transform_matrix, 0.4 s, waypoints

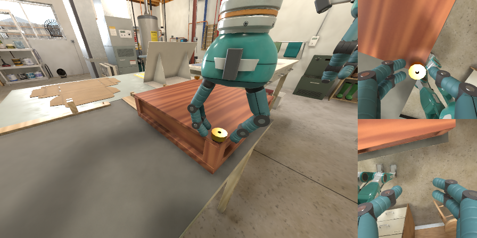R 250 -450 203, 0 0 -100, 7 -100 0, 50, tips 0 -34 146, 12 33 147, -12 33 147. L 300 -199 115, 0 -1 -100, -85 -52 0, 37, tips 0 28 145, 12 -27 147, -12 -26 146. Base. Head -30 32. Camera 186 -45 250, 73 -42 -53, -50 -87 0
right matrix: 0.998 0.065 -0.001 0.250 0.065 -0.998 -0.003 -0.450 -0.001 0.003 -1.000 0.203; gripper: 0.050; thumb: 0.000 -0.034 0.146; index: 0.012 0.033 0.147; middle: -0.012 0.033 0.147
left matrix: 0.524 -0.852 0.005 0.300 -0.852 -0.524 -0.007 -0.199 0.008 -0.001 -1.000 0.115; gripper: 0.037; thumb: 0.000 0.028 0.145; index: 0.012 -0.027 0.147; middle: -0.012 -0.026 0.146
base: 0.000 0.000 0.000
head: -0.522 0.559

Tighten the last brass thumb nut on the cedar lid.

right matrix: 0.998 0.064 0.001 0.250 0.064 -0.998 -0.001 -0.450 0.001 0.001 -1.000 0.203; middle: -0.012 0.033 0.146
left matrix: 0.993 -0.119 0.008 0.299 -0.119 -0.993 0.000 -0.199 0.008 -0.001 -1.000 0.115; thumb: 0.000 0.027 0.145; index: 0.012 -0.027 0.146
head: -0.520 0.559
